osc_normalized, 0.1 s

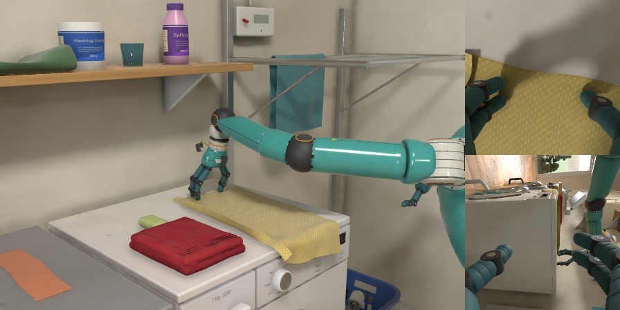R 317 -69 843, 8 99 -13, 1 13 99, 69, tips 0 -44 145, 12 43 147, -12 43 147. L 713 425 868, 26 4 -96, 0 -100 -4, 85, tips 0 52 145, 12 -50 147, -12 -50 146. Camera -362 1394 1317, 69 -69 -23, -71 -71 0

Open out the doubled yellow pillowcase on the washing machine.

[0.000, 0.000, 0.000, 0.000, 0.000, 0.000, -0.10, 0.000, 0.000, 0.000, 0.000, 0.000, 0.000, 0.000, 0.000, 0.000, 0.031, -0.001, -0.001, 0.004, -0.033, -0.002, -0.34, 0.000, 0.000, 0.000, 0.000, 0.000, 0.000, 0.000, 0.000, 0.000]
